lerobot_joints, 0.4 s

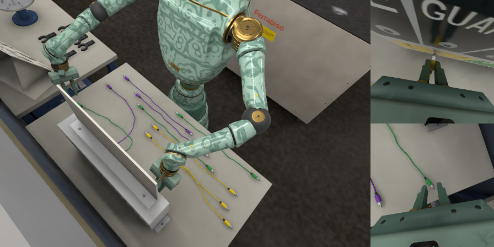R joints 49 37 -44 71 97 -86 -42, 565 -263 77, 20 39 -90, 98 -15 15, 25. L joints 71 50 -87 81 79 -63 57, 582 343 83, 41 1 -91, 1 -100 0, 12. Torso joints 424. Base. Camera 721 507 982, -41 -28 -87, -68 73 9
{"right_j1.pos": 49.0, "right_j2.pos": 37.2, "right_j3.pos": -44.1, "right_j4.pos": 70.6, "right_j5.pos": 96.8, "right_j6.pos": -86.2, "right_j7.pos": -41.8, "right_grip.pos": 22, "left_j1.pos": 71.1, "left_j2.pos": 50.0, "left_j3.pos": -87.2, "left_j4.pos": 80.6, "left_j5.pos": 78.9, "left_j6.pos": -63.3, "left_j7.pos": 57.0, "left_grip.pos": 11, "t1.pos": 424.0, "forward.pos": 0.0, "left.pos": 0.0, "turn_left.pos": 0.0}

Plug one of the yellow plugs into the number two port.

{"right_j1.pos": 49.3, "right_j2.pos": 36.8, "right_j3.pos": -44.2, "right_j4.pos": 69.7, "right_j5.pos": 96.8, "right_j6.pos": -86.3, "right_j7.pos": -42.2, "right_grip.pos": 22, "left_j1.pos": 71.5, "left_j2.pos": 46.8, "left_j3.pos": -86.5, "left_j4.pos": 74.7, "left_j5.pos": 80.5, "left_j6.pos": -62.8, "left_j7.pos": 53.5, "left_grip.pos": 0, "t1.pos": 423.9, "forward.pos": -0.1, "left.pos": 0.0, "turn_left.pos": 0.0}
